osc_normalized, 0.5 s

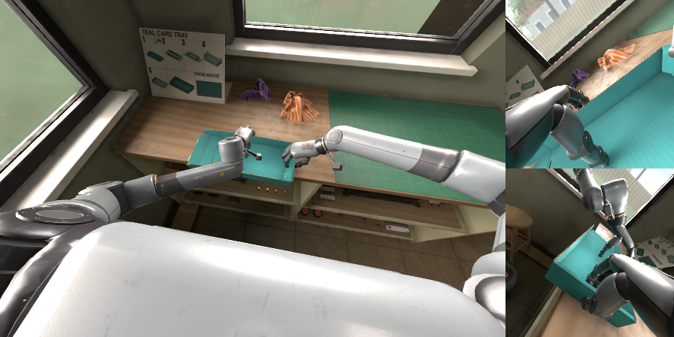R 497 -87 832, 0 13 -99, 4 99 13, 17, tips 16 32 123, 25 66 125, 6 66 125, -14 65 121. L 568 110 831, 26 -2 -97, -97 3 -26, 87, tips 17 5 123, 28 -98 125, 6 -98 125, -17 -98 121. Base. Head 10 60. Camera 114 11 1424, 49 9 -87, 17 -98 0

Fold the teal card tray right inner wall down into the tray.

[0.001, 0.021, -0.023, -0.260, 0.011, 0.002, 0.47, 0.003, -0.032, 0.005, 0.002, 0.025, -0.006, 0.000, 0.027, 0.000, -0.001, 0.025, 0.000, 0.000, 0.000, 0.000, 0.000, 0.000, 0.000, -0.81, 0.000, 0.000, 0.000, 0.000, 0.000, 0.000, 0.000, 0.000, 0.000, 0.000, 0.000, 0.000, 0.000, 0.000, 0.000, 0.000, 0.000]
